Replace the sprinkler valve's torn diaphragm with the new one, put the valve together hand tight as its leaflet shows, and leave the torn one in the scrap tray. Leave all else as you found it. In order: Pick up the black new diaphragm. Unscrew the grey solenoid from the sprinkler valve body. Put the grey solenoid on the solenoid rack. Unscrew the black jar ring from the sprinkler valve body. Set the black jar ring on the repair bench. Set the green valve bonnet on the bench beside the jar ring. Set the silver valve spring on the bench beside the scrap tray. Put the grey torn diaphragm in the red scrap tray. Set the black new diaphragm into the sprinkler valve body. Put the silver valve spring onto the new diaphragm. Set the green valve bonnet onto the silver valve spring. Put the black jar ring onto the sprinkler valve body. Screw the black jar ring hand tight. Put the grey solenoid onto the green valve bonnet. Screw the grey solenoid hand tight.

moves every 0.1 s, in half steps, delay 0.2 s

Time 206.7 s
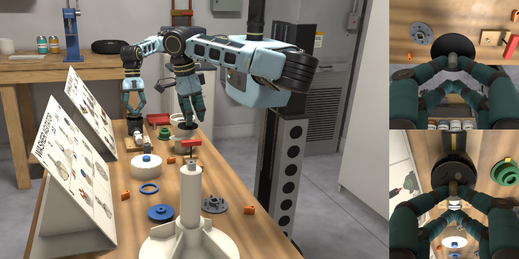C522 R446615581506598480596500527005t518489630i519510630m481505630r481495630e474559662 L504590487520598506472500596007t519510630i519486631m481493630r481504630e565549461

hold
hold
R501498502
hold
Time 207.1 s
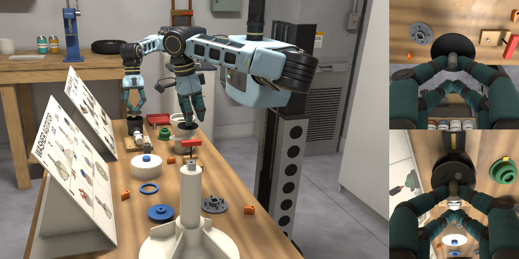C522 R446614581506598480596500527005t518489630i519510630m481505630r481495630e474559662 L504590487520598506472500596007t519510630i519486631m481493630r481504630e565549461

hold
R506498508
R510496515
R514494529
R521494542
R529496562
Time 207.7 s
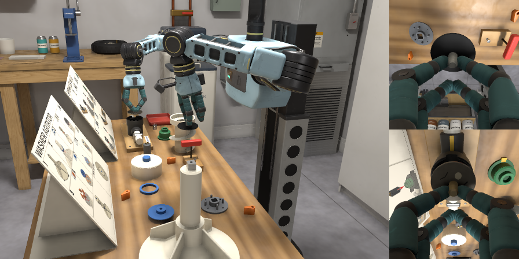C522 R447613583506598479596500527005t518489630i519510630m481505630r481495630e475559664 L504590487520598506472500596007t519510630i519486631m481493630r481504630e565549461

R535500578
R536506589
R535510592
R533518593
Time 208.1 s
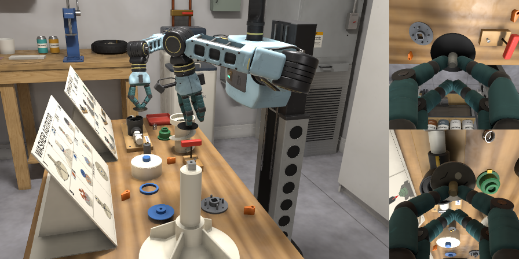C522 R452613592505598479596501527005t518489630i519510630m481505630r481495630e478559672 L504590487520598506472500596007t519510630i519486631m481493630r481504630e565549461

R533522593
R531528593
R531532590
R533538586
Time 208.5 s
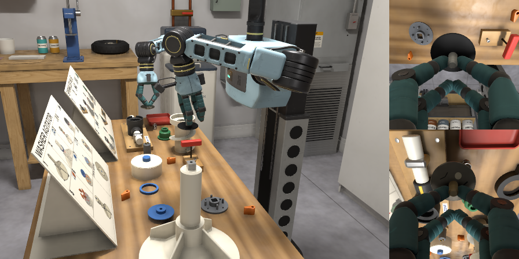C522 R458617610505598479596501527005t518489630i519510630m481505630r481495630e490562689 L504590487520598506472500596007t519510630i519486631m481493630r481504630e565549461

R536542582
R534554573
R531562564
R520564544
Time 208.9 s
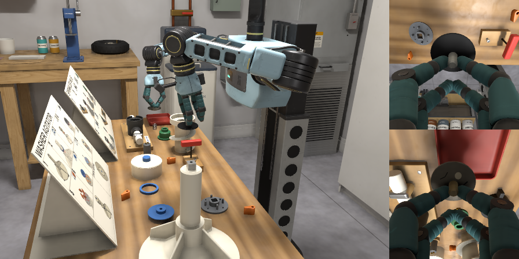C522 R463623622505598479596501527005t518489630i519510630m481505630r481495630e499564697 L504590487520598506472500596007t519510630i519486631m481493630r481504630e565549461

R513560527 Lt500494497i500509497
R506544513
R504530507
hold
